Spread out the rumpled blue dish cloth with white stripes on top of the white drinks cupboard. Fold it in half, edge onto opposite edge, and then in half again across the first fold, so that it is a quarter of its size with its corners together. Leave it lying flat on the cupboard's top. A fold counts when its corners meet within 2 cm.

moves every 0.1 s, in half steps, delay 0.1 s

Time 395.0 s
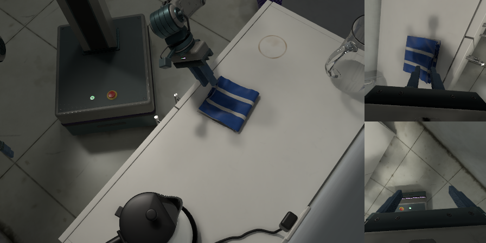C565 R326788358500600500401500489110e316761443 L498747393546579460427559533024e488753488

hold
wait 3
L500498500
hold
hold
hold
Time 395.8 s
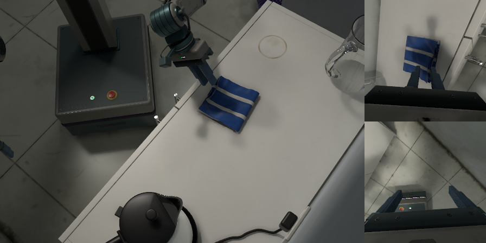C565 R326788358500600500401500489110e316761443 L498747393546580461426559534024e489753488

L505504506510498520494
L514512513519498537500
L523514518528498553500
L522516520528498558500
L519514519528498558500
L515514519526496554500
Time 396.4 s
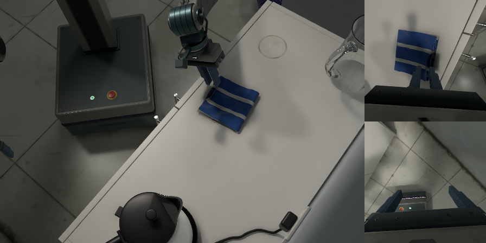C565 R326788358500600500401500489110e316761443 L501750395524593472414534539018e502742488

L510516515521498541500
L506518508513500525500
L502524504508502511500
L499524503505502506500
hold
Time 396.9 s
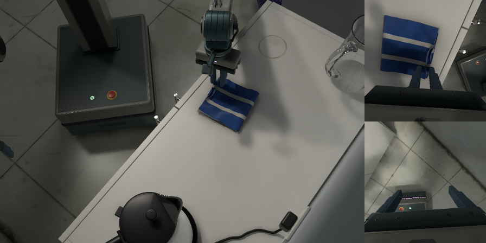C565 R326788358500600500401500489110e316761443 L503755397498599487409503541018e509735488

L499506503
L498500501
L498498501500500500500
hold
hold
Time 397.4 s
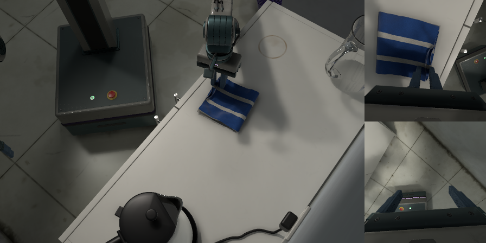C565 R326788358500600500401500489110e316761443 L503757397496599488409502541018e508735488

L499496503500500500491
L499496503500500500491
L499496503500500500491
L498498501500500500494
hold
L498496501500500500495
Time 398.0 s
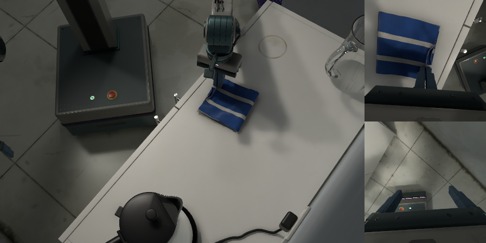C565 R326788358500600500401500489110e316761443 L503757397496599488409501541002e508735488

hold
hold
hold
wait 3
L496492502498498496500
L497484499495496491500
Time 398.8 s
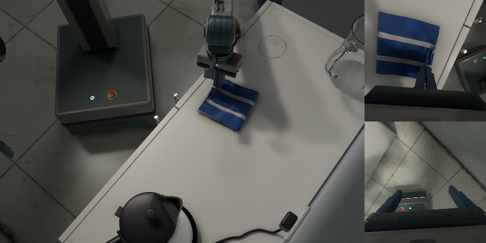C565 R326788358500600500401500489110e316761443 L503757397496599488409502541002e508735488

L497478499494496488500
L497474499494496485500
L493478499493494483500
L490484498493492481500
L487492498491492478500
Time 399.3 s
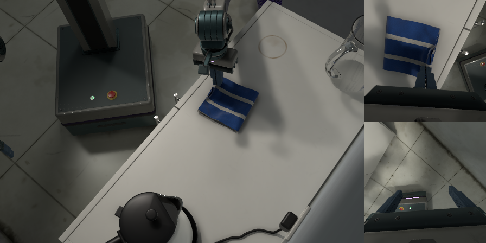C565 R326788358500600500401500489110e316761443 L503753397506599484408512538002e508736487

L487498498491492478500
L490504498491492478500
L494508501492494480500
L496510502492496480500
L496512502493498479500
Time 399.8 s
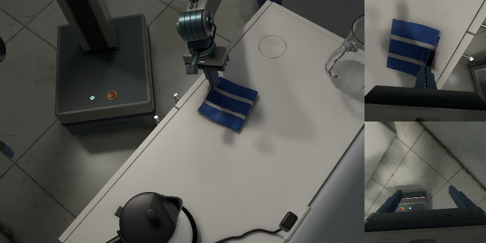C565 R326788358500600500401500489110e316761443 L501754396523595478410529531002e500743488

L496510502493498483500
hold
hold
hold
hold
L499496503500500500518
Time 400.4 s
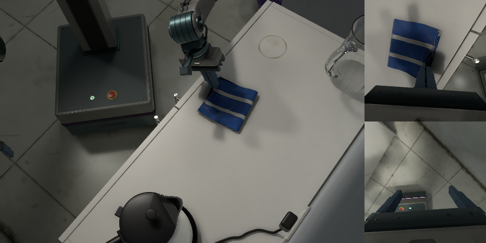C565 R326788358500600500401500489110e316761443 L501756396530592476412537529002e497747489

hold
hold
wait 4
L498496501
L498494501
hold
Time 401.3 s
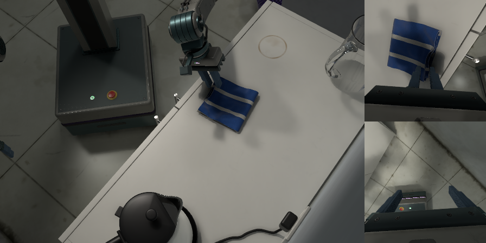C565 R326788358500600500401500489110e316761443 L501756396530592476412537529020e497747489

L496488502499500498500
L496482505498500496500
L493472504495500491500
L490464503492500484500
L487460500487502480500
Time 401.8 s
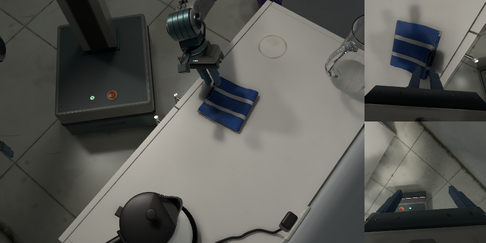C565 R326788358500600500401500489110e316761443 L500753396533591474413540529020e497747488

L483460498485504476500
L486466498487504480500
L490478498491504487500
hold
hold
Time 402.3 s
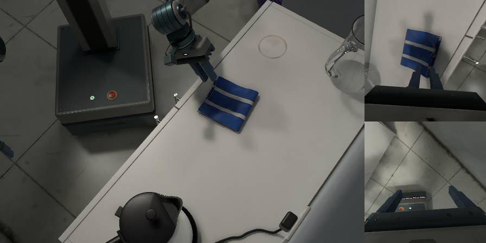C565 R325788358500600500401500489110e316761443 L498746396544583466420553527020e491751487

hold
L496472502495500503540
L494444501491500505540
L492410502483500507540
L490398503481500507540
L490404503481500507540
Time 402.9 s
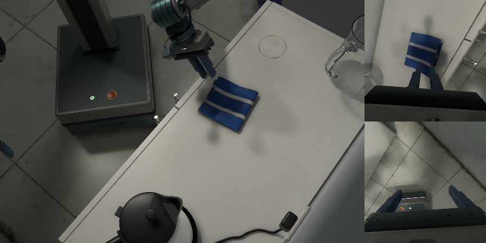C565 R326788358500600500401500489110e316761443 L497739395542582462419553525020e496747486

L492422502486500507540
L494452501491500505540
L496476502496500502536
hold
hold
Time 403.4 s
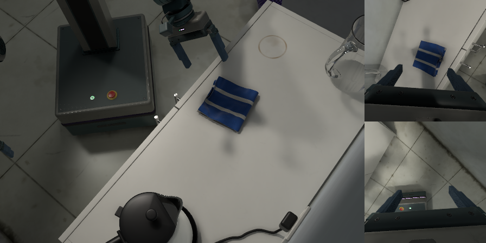C565 R326788358500600500401500489110e316761443 L496725396539580454417552519110e505738484

hold
L498496501
hold
hold
hold
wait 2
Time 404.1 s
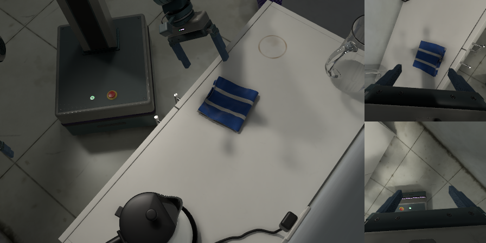C565 R326788358500600500401500489110e316761443 L496725395539580454417552520110e505738484

hold
hold
hold
hold
hold
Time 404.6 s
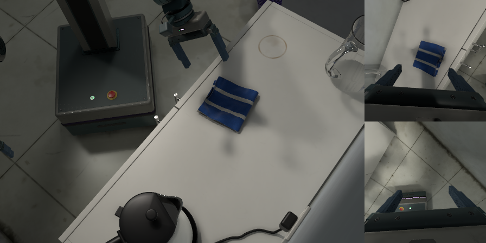C565 R326788358500600500401500489110e316761443 L496725395539580454417552519110e505738484

done
